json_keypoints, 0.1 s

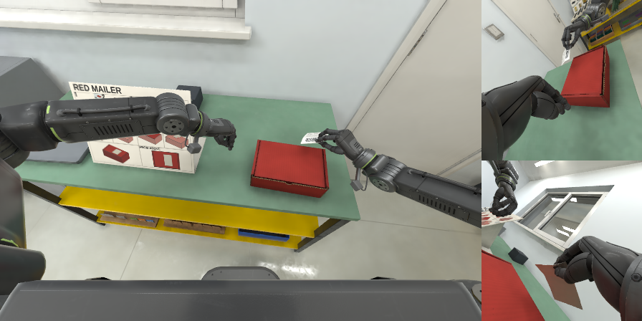R 512 -256 927, 62 57 -55, 40 37 84, 0, tips 12 36 103, 19 43 105, 4 45 104, -9 36 47, -18 35 43. L 477 35 942, 4 -14 -99, -49 86 -14, 0, tips 12 -47 100, 18 -40 105, 4 -41 105, -10 -42 102, -23 -44 92. Base. Head 0 54. Camera 126 -1 1361, 58 0 -81, 0 -100 0
{"right": {"points": [438.5, -324.5, 993.1, 508.2, -260.1, 919.1, 516.3, -252.7, 935.9], "thumb": [11.9, 36.1, 103.0], "index": [19.0, 42.7, 104.9], "middle": [4.5, 45.4, 103.8], "ring": [-8.6, 36.0, 46.9], "little": [-18.3, 34.8, 42.5]}, "left": {"points": [472.8, 51.9, 1060.2, 472.4, 43.5, 940.1, 482.1, 26.3, 942.9], "thumb": [12.2, -46.8, 99.7], "index": [18.3, -39.6, 104.5], "middle": [3.9, -40.6, 104.7], "ring": [-10.1, -41.9, 102.3], "little": [-23.5, -43.9, 92.0]}, "base": [0.0, 0.0, 0.000], "head": [-0.001, 0.949]}

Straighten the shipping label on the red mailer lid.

{"right": {"points": [423.9, -308.1, 992.8, 490.2, -239.5, 919.3, 497.7, -231.6, 936.1], "thumb": [13.9, 47.1, 98.9], "index": [17.1, 33.8, 100.9], "middle": [4.5, 39.4, 100.8], "ring": [-8.7, 36.2, 46.9], "little": [-17.9, 34.8, 42.4]}, "left": {"points": [477.6, 21.2, 1058.4, 478.9, 11.9, 938.4, 488.1, -5.6, 941.5], "thumb": [17.2, -69.8, 83.3], "index": [15.2, -21.4, 94.5], "middle": [4.2, -31.1, 99.3], "ring": [-10.1, -42.7, 102.3]}, "base": [0.0, 0.1, 0.000], "head": [-0.003, 0.948]}
